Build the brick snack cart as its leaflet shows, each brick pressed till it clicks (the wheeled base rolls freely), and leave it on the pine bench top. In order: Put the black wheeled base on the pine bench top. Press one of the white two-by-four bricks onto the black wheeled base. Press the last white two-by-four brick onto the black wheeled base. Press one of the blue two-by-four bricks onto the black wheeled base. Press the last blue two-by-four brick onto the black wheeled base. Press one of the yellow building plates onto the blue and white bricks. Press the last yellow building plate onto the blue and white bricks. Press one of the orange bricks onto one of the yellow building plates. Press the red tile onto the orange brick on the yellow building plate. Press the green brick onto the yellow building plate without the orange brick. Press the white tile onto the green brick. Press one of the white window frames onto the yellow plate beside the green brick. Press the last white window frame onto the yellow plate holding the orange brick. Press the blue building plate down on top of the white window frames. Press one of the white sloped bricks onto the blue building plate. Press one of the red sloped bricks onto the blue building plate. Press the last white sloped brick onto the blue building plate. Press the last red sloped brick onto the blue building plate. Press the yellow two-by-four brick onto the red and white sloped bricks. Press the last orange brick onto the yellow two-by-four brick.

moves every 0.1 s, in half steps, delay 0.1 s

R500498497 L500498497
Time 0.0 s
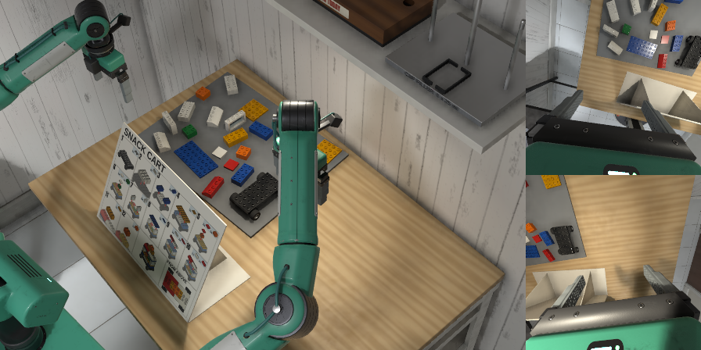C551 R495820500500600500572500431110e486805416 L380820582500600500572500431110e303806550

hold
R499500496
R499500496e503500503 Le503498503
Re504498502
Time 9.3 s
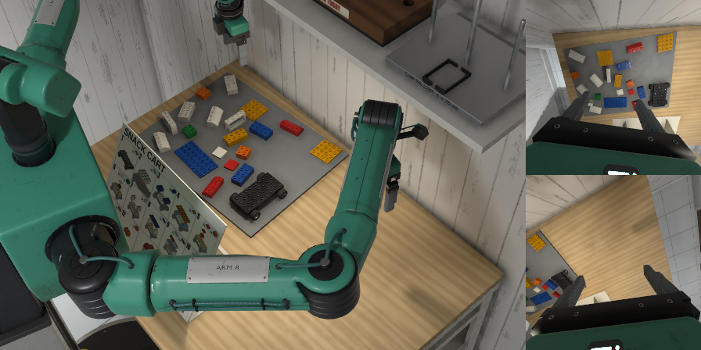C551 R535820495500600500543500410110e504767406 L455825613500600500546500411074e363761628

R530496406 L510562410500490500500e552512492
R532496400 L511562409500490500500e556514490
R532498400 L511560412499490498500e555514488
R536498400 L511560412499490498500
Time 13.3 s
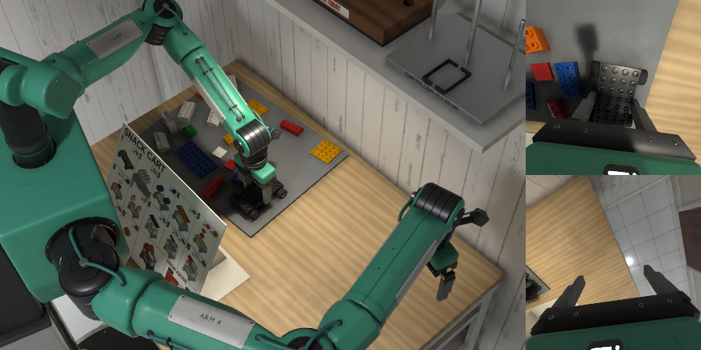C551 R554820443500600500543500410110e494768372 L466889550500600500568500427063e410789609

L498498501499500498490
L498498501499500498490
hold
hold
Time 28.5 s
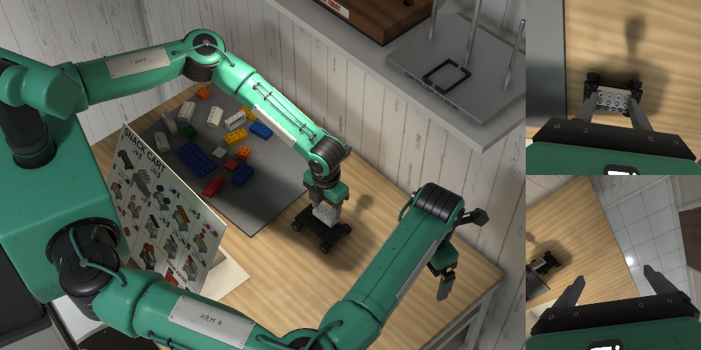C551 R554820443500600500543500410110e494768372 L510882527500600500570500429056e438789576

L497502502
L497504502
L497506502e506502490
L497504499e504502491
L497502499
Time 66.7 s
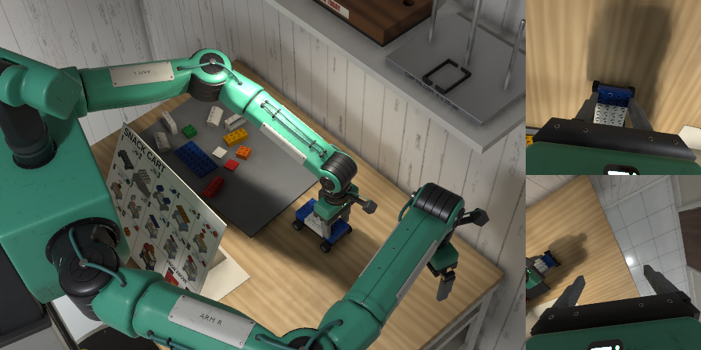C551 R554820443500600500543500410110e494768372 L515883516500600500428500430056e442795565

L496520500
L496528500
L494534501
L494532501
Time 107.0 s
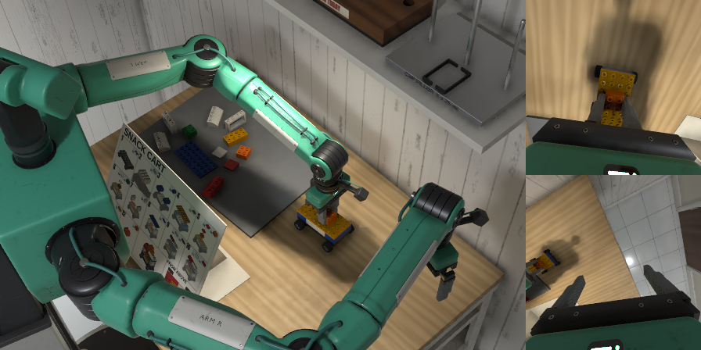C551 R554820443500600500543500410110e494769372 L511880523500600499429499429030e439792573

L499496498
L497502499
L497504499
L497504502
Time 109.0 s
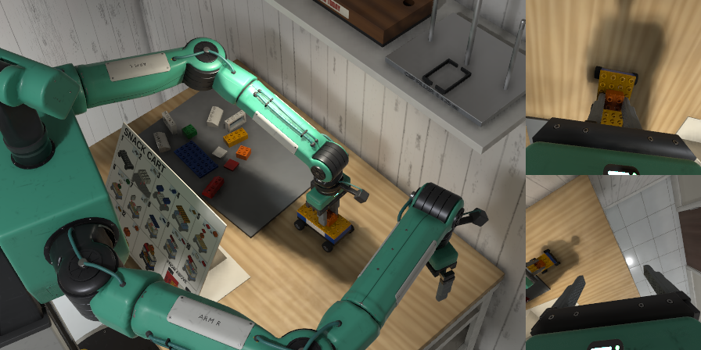C551 R554820443500600500543500410110e494769372 L511881522500600500429500429030e439793572

L494500501500500500515
L496496500500500500509
hold
hold
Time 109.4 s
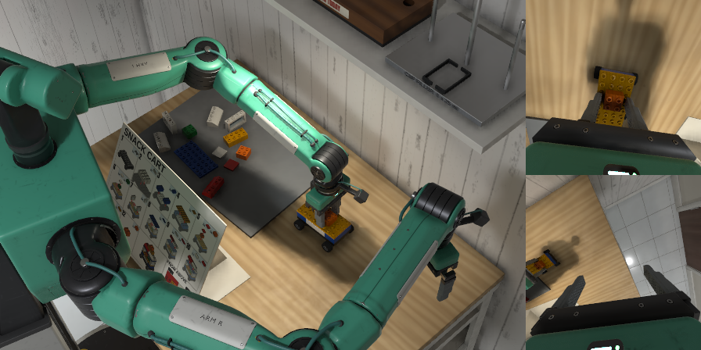C551 R554820444500600500543500410110e494769372 L511882522500600500429500429039e439793573

hold
hold
hold
hold
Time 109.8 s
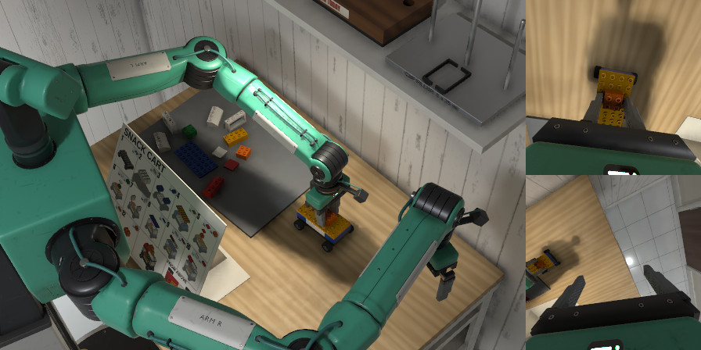C551 R554820443500600500543500410110e494769372 L511881522500600500429500429039e439792573

hold
L496490500
L494480501
L487468510
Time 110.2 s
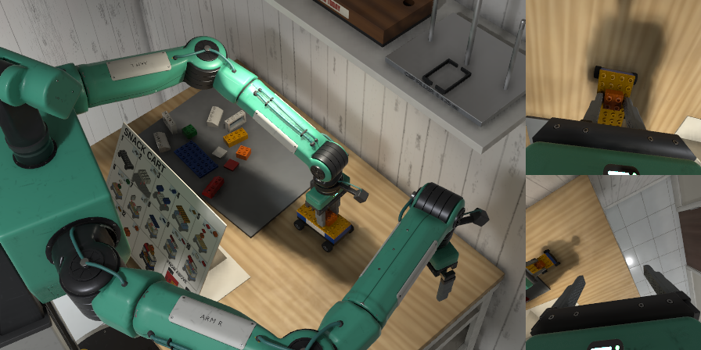C551 R554820443500600500543500410110e494769372 L510880522500600500429500429039e439791574

L474462519e490474528
L455462539500496500500e476468552
L438470553500494500503e463472569
L427480563498494501500e451480577
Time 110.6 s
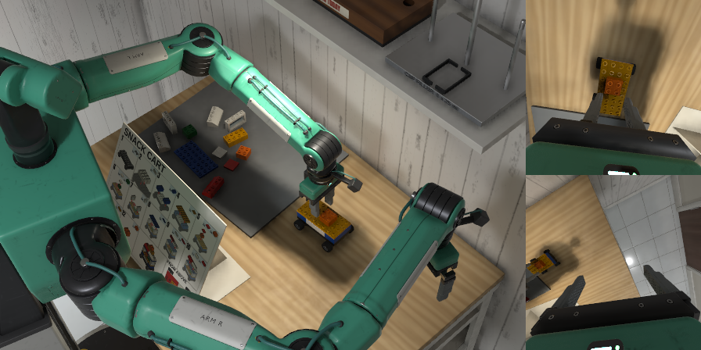C551 R554820443500600500543500410110e494769372 L506873526500600500430500428039e436786581

L422488566498492501495e446484576
L418492571501492502500e439486575
L414494573501492502500e433486574
L415498570498494501500e432486567
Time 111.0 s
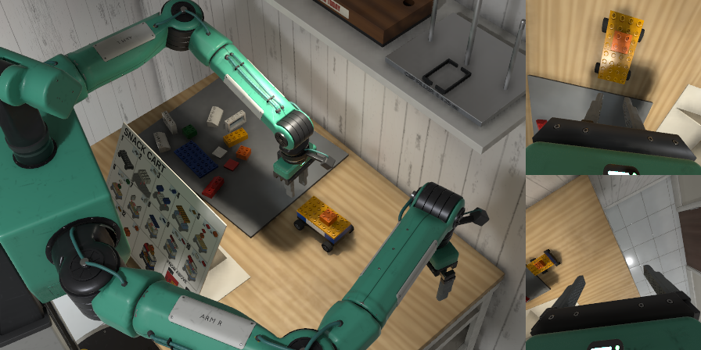C551 R554820444500600500543500410110e494769372 L490870540500600500434500425037e424782598

L416500572498492501500e425488567
L419502572501492502500
L420506574501492502500
L422506573500494500500
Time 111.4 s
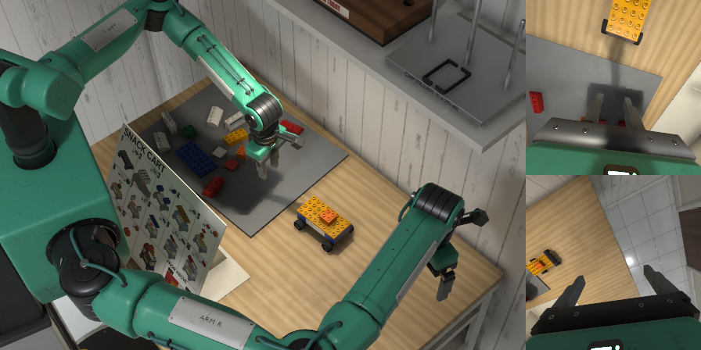C551 R554820443500600500543500410110e494769372 L472871555500600500439500421037e407779612

L420510574500494500500
L423512572500492500500e417498539
L429518569501492502500e423498531
L442526557501494502500e439506522
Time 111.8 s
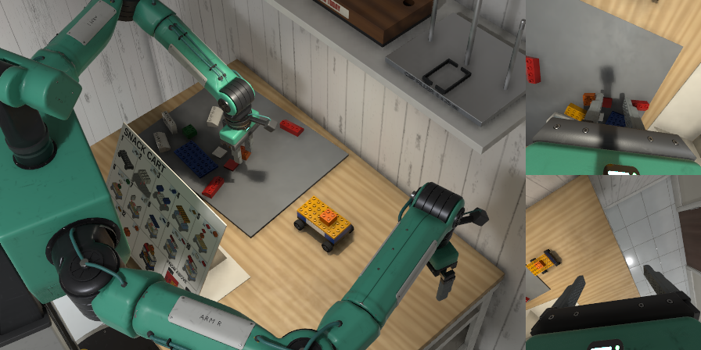C551 R554820444500600500543500410110e494769372 L455873571501600499443500418037e388779623

L456536540e459514513
L475538521500498500500e486520503
L491532505e507516496
L497526499
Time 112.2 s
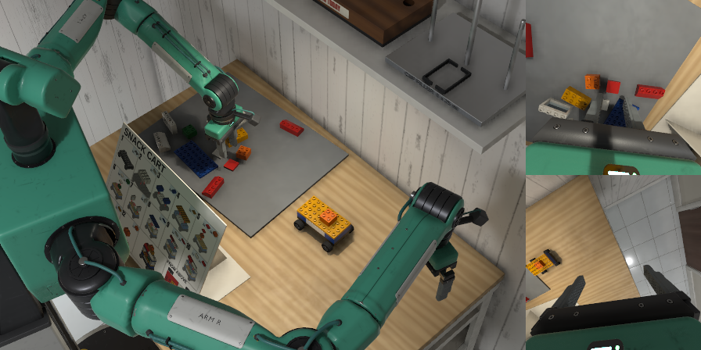C551 R554820444500600500543500410110e494769372 L446880580500600499445500416037e378781626

L498514497
L497506499
hold
hold
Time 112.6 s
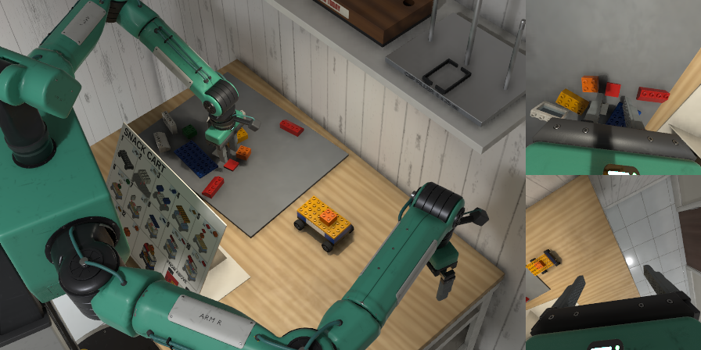C551 R554820444500600500543500410110e494769372 L446884580500600500445500416037e379783625

hold
L499498498
hold
L501498497
hold
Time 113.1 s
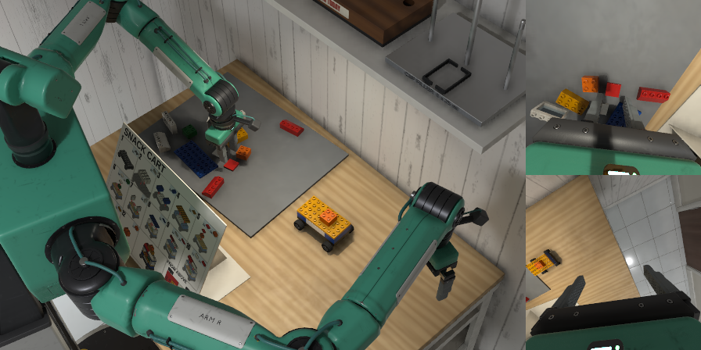C551 R554820444500600500543500410110e494769372 L446884580500600500445500416037e379783625

hold
hold
L498530497
L500558496
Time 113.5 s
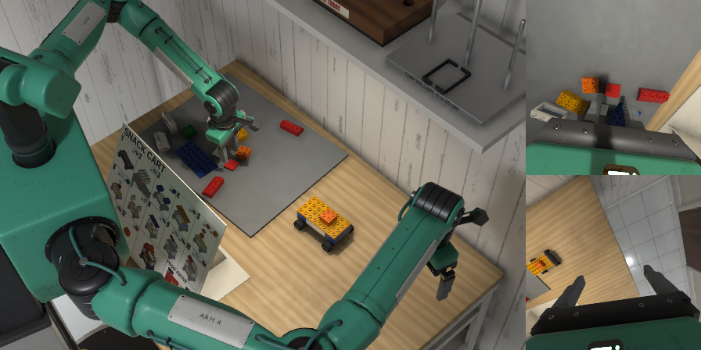C551 R554820444500600500543500410110e494769372 L446884579500600500445500416037e379783625

L498554497
L499532498
L498516501
L498508501
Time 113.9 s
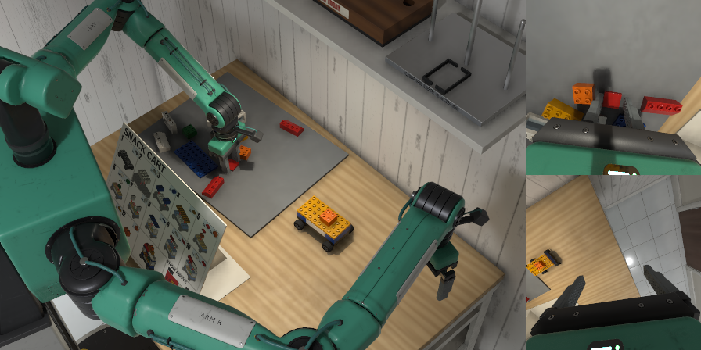C551 R554820444500600500543500410110e494769372 L447894579500600500445500416037e382788624

L498502501
hold
L497500499500500500462
hold
hold
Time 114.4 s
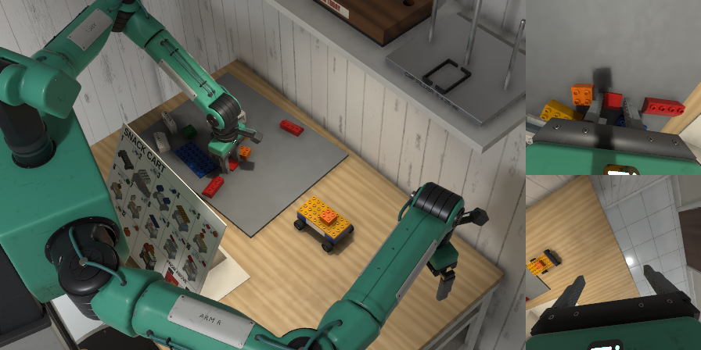C551 R554820444500600500543500410110e494769372 L447895579500600500445500416030e382789624

hold
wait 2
L507478492e512486498
L518458483500502500500
L538446470500504500500
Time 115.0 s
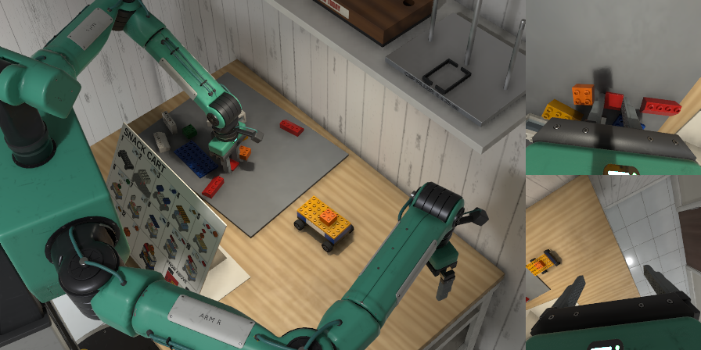C551 R554820444500600500543500410110e494769372 L449891577500600500445500416030e384786623

L553448455500506500500
L565452439500508500500
L570456432500508500500e582490459
L574460427500506500500e586490452
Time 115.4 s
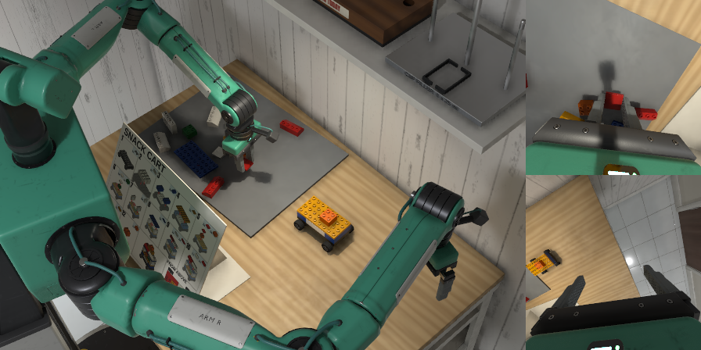C551 R554820444500600500543500410110e494769372 L460882568500600500441500419030e392784620

L573462430499506498500e580490451
L575462429499508498500
L575462429500508500500
L573464430500508500500
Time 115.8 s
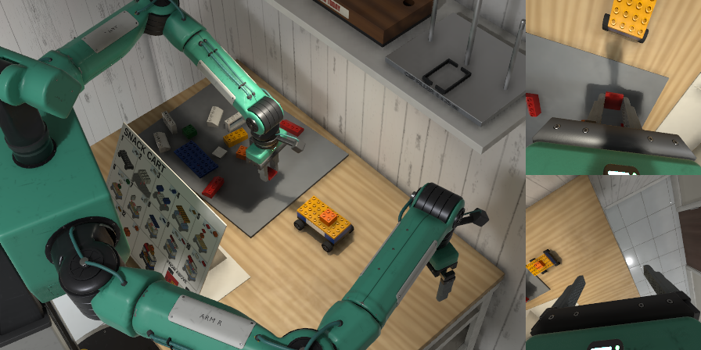C551 R554820444500600500543500410110e494769372 L478873551500600500437499423030e414782607

L572470432499508498500e568494437
L576474431499508498500
L578478427501508497500
L578482427502508499500
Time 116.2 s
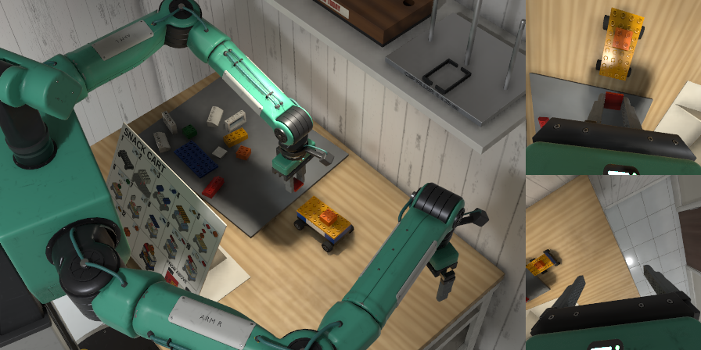C551 R554820443500600500543500410110e494769372 L493868538499600499433499426030e424781597

L579488431499508498500
L566498441499506498500e550516417
L546510456499504498500e535516435
L524524477
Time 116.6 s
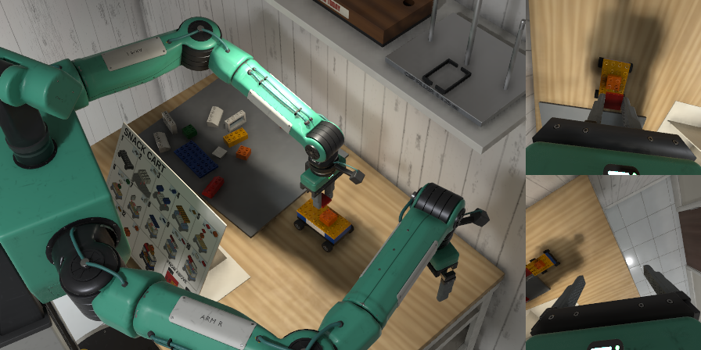C551 R554820443500600500543500410110e494769372 L509867524499600499429499430030e437783580

L504534495
L496530505
L495524503
L497512502
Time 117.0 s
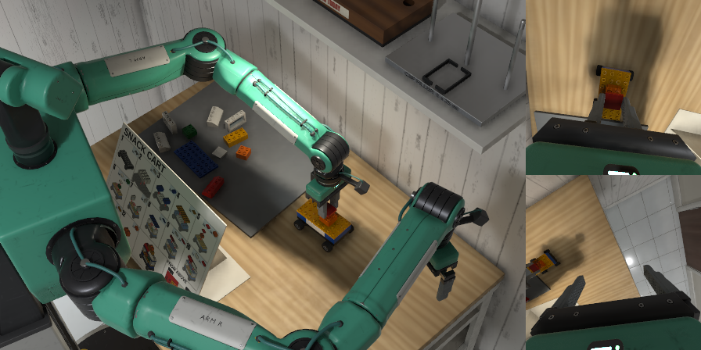C551 R554820444500600500543500410110e494769372 L511874522500600499429499430030e439788575

L497506499
hold
hold
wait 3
L495498503
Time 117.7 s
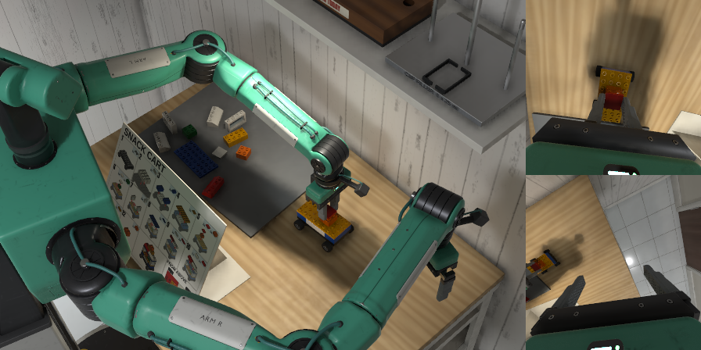C551 R554820443500600500543500410110e494769372 L511875522500600499429499430030e439789574

hold
hold
hold
L498500501
L498502501
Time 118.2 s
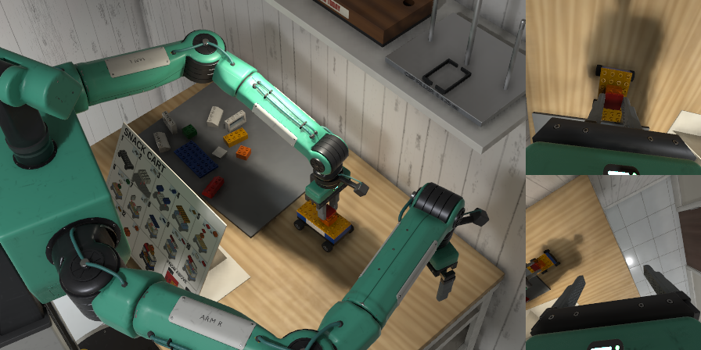C551 R554820443500600500543500410110e494769372 L511875522500600499429499430030e439789575

hold
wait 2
L500500500
L502504499
L500506500
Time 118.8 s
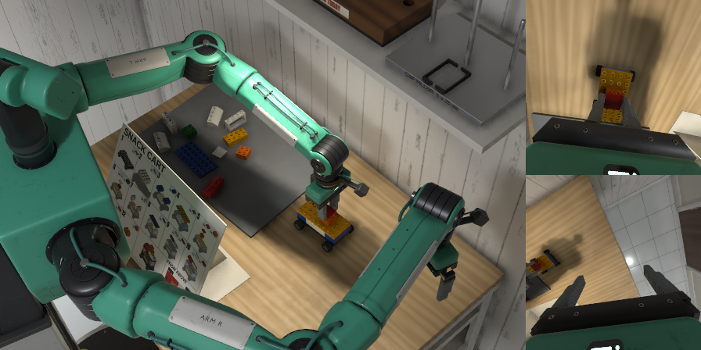C551 R554820443500600500543500410110e494769372 L511876522500600499429499430030e439790574

L498506501
L497504502
L497504502
hold
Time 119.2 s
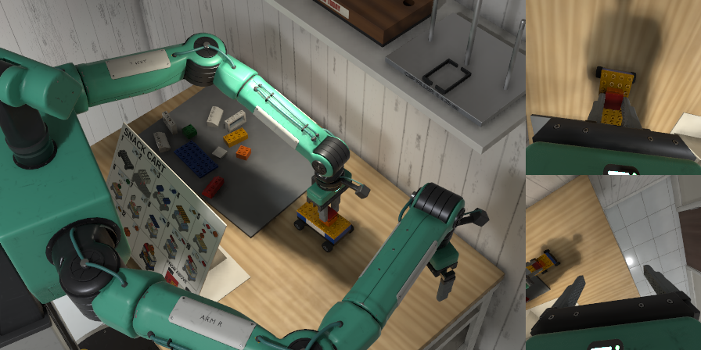C551 R554820443500600500543500410110e494769372 L511877522500600499429499430030e439791574

hold
L497504499
hold
L495504498
